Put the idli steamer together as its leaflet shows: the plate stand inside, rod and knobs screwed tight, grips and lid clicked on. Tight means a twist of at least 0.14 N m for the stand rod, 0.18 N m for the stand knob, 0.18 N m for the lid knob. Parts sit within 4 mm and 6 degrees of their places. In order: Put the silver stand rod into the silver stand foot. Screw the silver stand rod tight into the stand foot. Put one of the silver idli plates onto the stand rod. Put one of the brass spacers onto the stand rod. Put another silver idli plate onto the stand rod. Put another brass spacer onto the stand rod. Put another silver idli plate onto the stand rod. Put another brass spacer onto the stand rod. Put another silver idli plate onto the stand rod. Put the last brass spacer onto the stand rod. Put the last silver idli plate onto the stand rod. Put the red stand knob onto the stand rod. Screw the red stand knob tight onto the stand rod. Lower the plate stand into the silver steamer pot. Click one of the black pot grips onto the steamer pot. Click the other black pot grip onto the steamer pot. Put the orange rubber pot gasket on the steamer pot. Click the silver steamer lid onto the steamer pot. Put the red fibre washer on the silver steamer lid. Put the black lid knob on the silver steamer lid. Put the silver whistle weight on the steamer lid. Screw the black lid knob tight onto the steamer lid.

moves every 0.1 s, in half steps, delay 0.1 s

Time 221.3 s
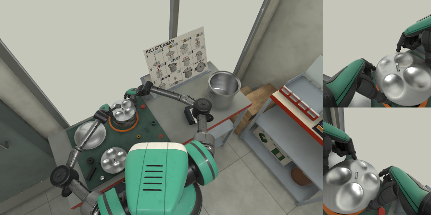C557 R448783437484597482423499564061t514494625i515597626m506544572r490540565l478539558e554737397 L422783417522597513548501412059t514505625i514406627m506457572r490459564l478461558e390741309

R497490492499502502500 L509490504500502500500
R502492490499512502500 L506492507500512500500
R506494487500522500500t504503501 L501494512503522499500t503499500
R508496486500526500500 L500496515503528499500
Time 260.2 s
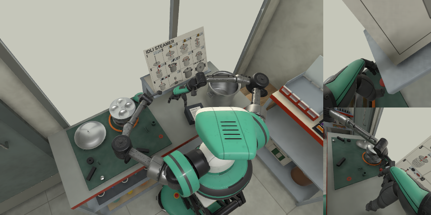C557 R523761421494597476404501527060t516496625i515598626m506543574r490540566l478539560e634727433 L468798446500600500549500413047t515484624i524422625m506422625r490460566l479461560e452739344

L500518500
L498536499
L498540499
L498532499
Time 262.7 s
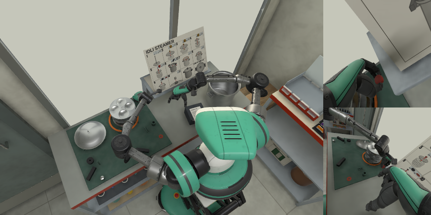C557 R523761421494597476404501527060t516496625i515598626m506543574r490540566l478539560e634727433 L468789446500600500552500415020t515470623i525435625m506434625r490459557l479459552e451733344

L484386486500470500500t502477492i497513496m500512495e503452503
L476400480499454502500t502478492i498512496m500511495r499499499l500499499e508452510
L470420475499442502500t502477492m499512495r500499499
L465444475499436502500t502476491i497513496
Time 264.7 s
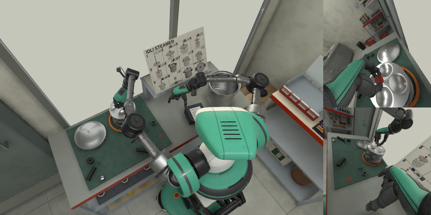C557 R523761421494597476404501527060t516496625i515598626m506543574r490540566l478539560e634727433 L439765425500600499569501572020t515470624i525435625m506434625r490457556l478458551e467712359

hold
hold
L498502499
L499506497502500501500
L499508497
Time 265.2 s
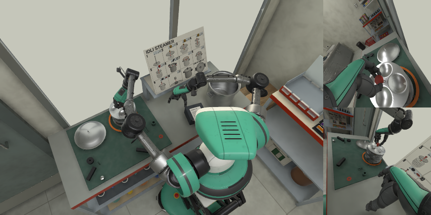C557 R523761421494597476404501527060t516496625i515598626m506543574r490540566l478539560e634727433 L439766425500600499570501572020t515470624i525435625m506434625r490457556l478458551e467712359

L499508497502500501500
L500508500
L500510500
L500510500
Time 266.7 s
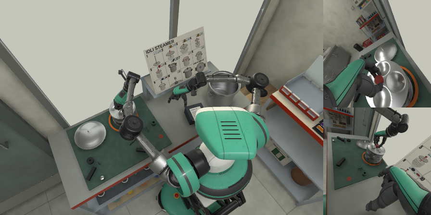C557 R523761421494597476404501527060t516496625i515598626m506543574r490540566l478539560e634727433 L439770425499600500578501562020t515470624i525435625m506434625r490457556l478458551e463713356

L501500498500606500500
L503500499500606500500t503474490e454490409
L503500499501606498500t502473489i498515495m500512495
L503500499501606498500e463512408
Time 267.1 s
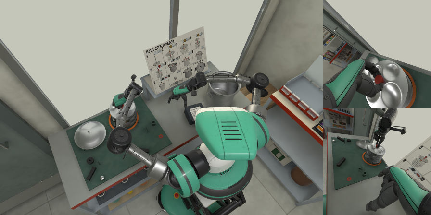C557 R523761421494597476404501527060t516496625i515598626m506543574r490540566l478539560e634727433 L439770424500600500598500481020t516470624i523434625m506435625r490457556l478458551e450709332

L503500499502604501500t502472489i498516494m500513495
L503500499502604501500
L501502498500602500500t501473489
L499500497501596498500t501472489e489526466
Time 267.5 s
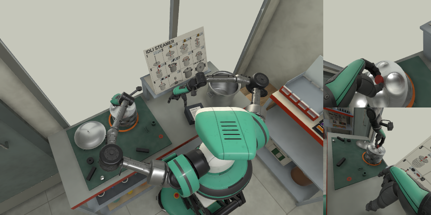C557 R523760421494597476404501527060t516496625i515598626m506543574r490540566l478539560e634727433 L439770424500600500564500423020t517470624i523434625m507435625r490457556l478458551e445713320

L498500499501590498500
L498500499501588498500t502471488i498517494m499514494
L498500499501588498500e495548520
L496500498500590500500
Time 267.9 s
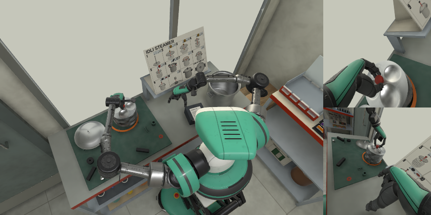C557 R523760421494597476404500527060t516496625i515598626m506543574r490540566l478539560e634727433 L439770424501600500493500400020t516470624i524435625m506435625r490457556l478458551e443721318

L496502498500596500500
L498502499500602500500
L499502502498600499500
L499502502498594499500t500472488
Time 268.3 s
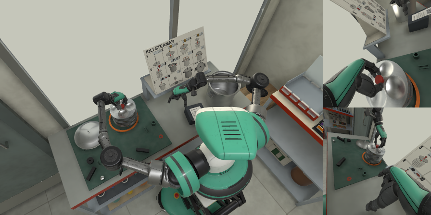C557 R523760421494597476404500527060t516496625i515598626m506543574r490540566l478539560e634727433 L439770424500600500430500429020t517470624i524435625m506435625r490457556l478458551e447727334

L502502501498564499500
L502500501498526499500
hold
hold
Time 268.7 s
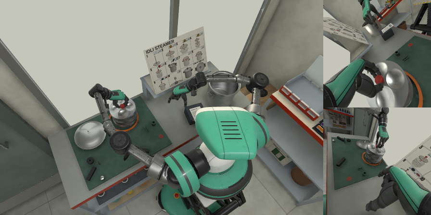C557 R523761421494597476404501527060t516496625i515598626m506543574r490540566l478539560e634727433 L438770425501600500409501459020t516470624i524435625m506435625r490457556l478458551e452727345

hold
hold
hold
L502500501t500475491i497513496m500511496
L503498503500494500500t500489497i499506498m500505498
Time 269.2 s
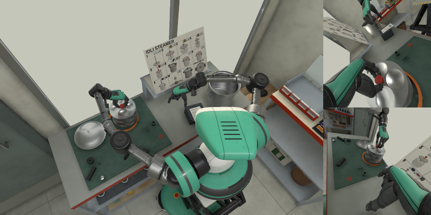C557 R523760421494597476404501527060t516496625i515598626m506543574r490540566l478539560e634727433 L438770425501600499409500458020t516471624i524435625m506435625r490457556l478458551e453727345

L501498503500462500500t500501500i501500500m500499500
L502500501500428500500i500499500e455496407
L499498497500406500500t501501500i500498500m500499500
L500498496502396501500t501501500i499498500m500498500
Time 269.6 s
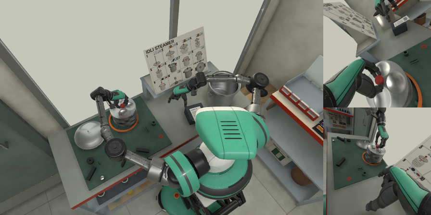C557 R523761421494597476404501527060t516496625i515598626m506543574r490540566l478539560e634727433 L439770425500600498436499423025t515473624i524433625m506433625r490457556l478458551e446726330

L500498496502396501500t501504500i500496500m500496500
L501498498503402499500t500510500i500489500m500489500r500500503l500501501e491476439
L500500500503406499500t499511500i499486500m500488500r500502506l501502505
L502500501502406501500i499493500m500493500r500504505l500502504
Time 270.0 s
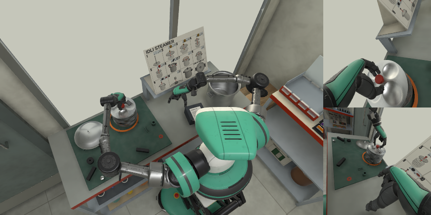C557 R523760421494597476404501527060t516496625i515598626m506543574r490540566l478539560e634727433 L439770425500600499494499400039t516479624i524425625m506425625r490457558l478459551e443723318

L502500501500406500500i500499500m500499500r500502505l501501506
L502498501500400500500i500502500r500501505e507470527
L500498500499394502500r500499503l501500504
L498498499499392502500r500500502l500500502
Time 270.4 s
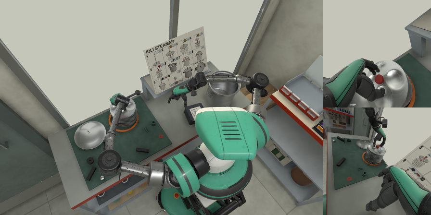C557 R523760421494597476404501527060t516496625i515598626m506543574r490540566l478539560e634727433 L439770425501600500561499421049t515485624i524421625m506421625r490460565l479461558e444718318

L498500499497392501500e530476584
L498500499497392501500
L500498500497392501500
L501498498497392501500e548500597
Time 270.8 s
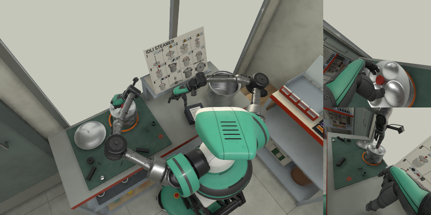C557 R523761421494597476404501527060t516496625i515598626m506543574r490540566l478539560e634727433 L438770425500600500600500497049t515485624i524421625m506421625r490460566l479461559e451714339

L501500498498392499500
L501500498496390498500e565510593
L503500497496400498500
L504496500497440501500
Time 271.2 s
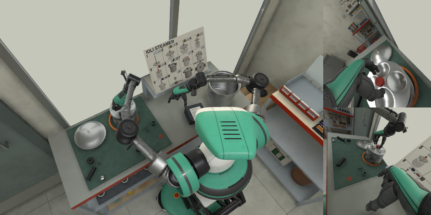C557 R523760421494597476404501527060t516496625i515598626m506543574r490540566l478539560e634727433 L438769424501600500579500562048t515485624i524421625m506421625r490460566l479461559e460715353

hold
hold
hold
L504500502t500494500i500506500m500506500
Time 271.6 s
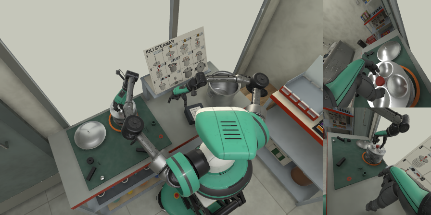C557 R523760421494597476404501527060t516496625i515598626m506543574r490540566l478539560e634727433 L439769424500600499567501574048t515485624i524421625m506421625r490460566l479461559e465717360

L505502504500502500500t500488500i500511500m500511500
L505502504i500511500m500512500
L502500501500504500500t500490500i500510500m500510500
L501500498500508500500t500498500i500504500m500505500e496490494
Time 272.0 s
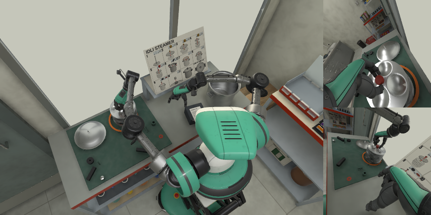C557 R523761421494597476404501527060t516496625i515598626m506543574r490540566l478539560e634727433 L439770425500600499568501573025t515474624i524433625m506434625r490460566l479461559e466717360

L500500500500520500500t500502500i500500499m500500499
L500502500500556500500t501485496i499507498m500506497r500500499l500500499
L497500501501594498500t503469488i498516495m499514493r500500497l500500497
Re500500500 L498498499501614498500t505459480i497522492m499520490l501500497e440472405
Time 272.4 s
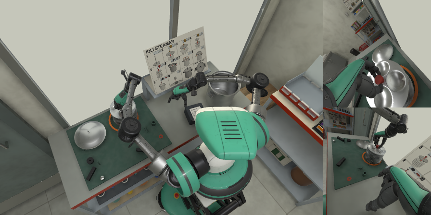C557 R523761421494597476404500527060t516496625i515598626m506543574r490540566l478539560e634727433 L439770425500600499586501551022t515472624i524434625m506436624r490460565l479461559e462714356

L498498499502618501500t505461481m499519491r500500497
L500498500502618501500t505460480i497523491m499520491r500500497l501499498e451494401
L499500502501618498500t505461481l500500498
L499500502501618498500t504464483i496521492m500518492r500500497l500500498
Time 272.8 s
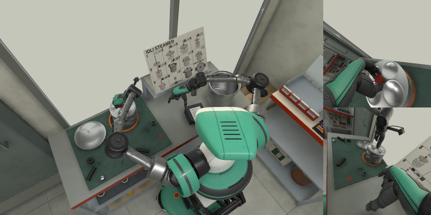C557 R523760421494597476404500527060t516496625i515598626m506543574r490540566l478539560e634727433 L439770425500600499590499457019t515471623i526435625m504438624r490460561l479460555e448712330

L500500500501616498500t503468486i495518494m501514494l500500498e474526422
L500500500503608499500t503473489i496516495m502511495r500499497l500499498
L500500500503598499500t502476491i498515495m501510496l500499498
L500500500501592498500t501479493i498514496m501509497l500499498
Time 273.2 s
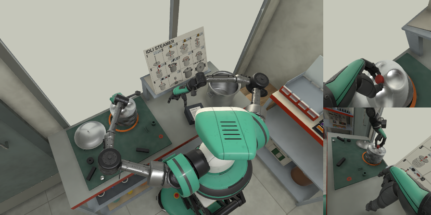C557 R523761421494597476404501527060t516496625i515598626m506543574r490540566l478539560e634727433 L439770425500600499532499405020t516471624i524434625m505438624r490459558l479459553e444717317

L500500500501590498500t500481494m500508497r499499498
L500500500501590498500t500482494i498513496l500499499
L498500499498598499500t500481494r500499499e504548548
L498500499498606499500t500480494i498514496m501509497r500498499
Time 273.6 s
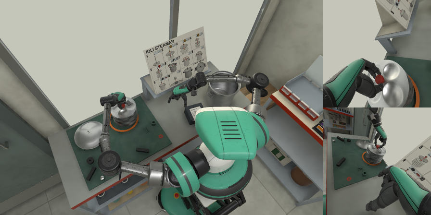C557 R523761421494597476404501527060t516496625i515598626m506543574r490540566l478539560e634727433 L439770426499600500475499403020t516471624i524434625m505438624r490458556l478458551e443722319

L498502499499604497500t500477492m501509496
L500500500499594497500i497514495m500510496
L500502500499584497500m500509496
L503502499498554499500t500478492
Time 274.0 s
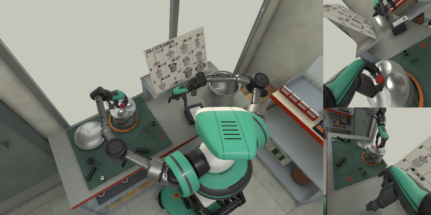C557 R523760421494597476404501527060t516496625i515598626m506543574r490540566l478539560e634727433 L438770426500600500413500450020t516471624i524435625m506438624r490457556l478458551e451729343

L503500499498522499500
Lt500475491i497515495m500510496
Lt501473490m500511496
Li497516495
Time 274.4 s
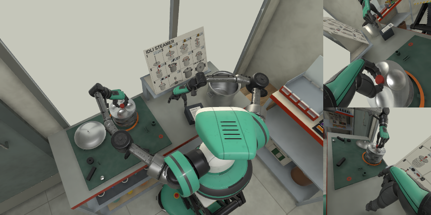C557 R523760421494597476404501527060t516496625i515598626m506543574r490540566l478539560e634727433 L438770426501600500409501459020t515472624i524435625m506438624r490457556l478458551e453728347

hold
hold
Lt500485496i498508498m500506498
L501498498500494500500t500498500i500501500m500501500
L501498498500464500500t500501500i500499500m500499500e469498442
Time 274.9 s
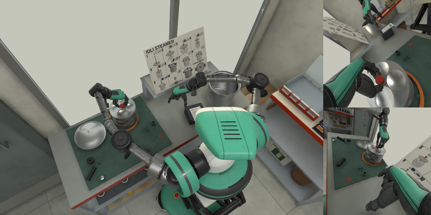C557 R523761421494597476404501527060t516496625i515598626m506543574r490540566l478539560e634727433 L438770426501600500409500458021t515472624i524435625m506438625r490457556l478458551e454728347

L499498497500430500500t500501500i500498500m500498500
L500498496500410500500t501501500i500498500m500498500
L500498496500398500500t501502500i500497500m500498500
L501498498502396501500t501507500i500493500m500491500r500501502l500501501e478480413
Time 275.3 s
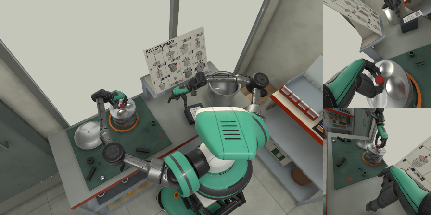C557 R523760421494597476404501527060t516496625i515598626m506543574r490540566l478539560e634727433 L438770425500600498450498414027t515475624i524432625m506434625r490457556l478458551e444728327

L502498501503400499500t500510500i500489500m500485500r500502506l501502505
L502498501503406499500i500492500m500488500r500501504l500501503
L500498500502408501500m500495500r500503504l501501505
L500498500502406501500i499499500r500502504l500501504e503476499
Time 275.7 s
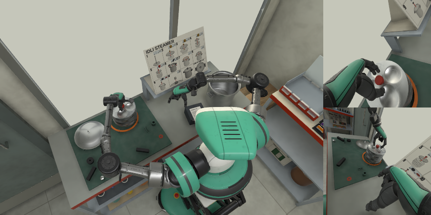C557 R523760421494597476404501527060t516496625i515598626m506543574r490540566l478539560e634727433 L438770425501600499518499402048t515484624i524422626m506420625r490459561l478460555e443723317

L502498501502400501500m500501500
L502498501499394502500e512470545
L500498500499392502500r500500502l501500501
L498498499499392502500r500499502
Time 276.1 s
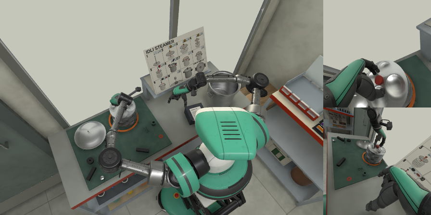C557 R523760421494597476404501527060t516496625i515598626m506543574r490540566l478539560e634727433 L439770425501600500574499433048t515485624i523422626m506421625r490461564l478461559e444719321

L498500499497392501500e533488592
L500500500497392501500
L501498498497392501500e548498597
L503498497497392501500
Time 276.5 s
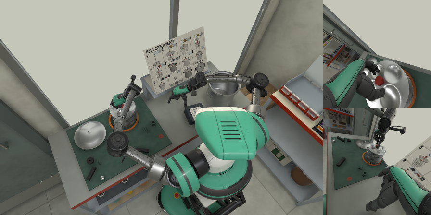C557 R523761421494597476404501527060t516496625i515598626m506543574r490540566l478539560e634727433 L438770425501600500600499505048t515485624i523422626m506421625r490460566l479461559e450716339

L503500497496392500500e566502592
L503504497496400498500e572496588
L502496501498436499500
hold
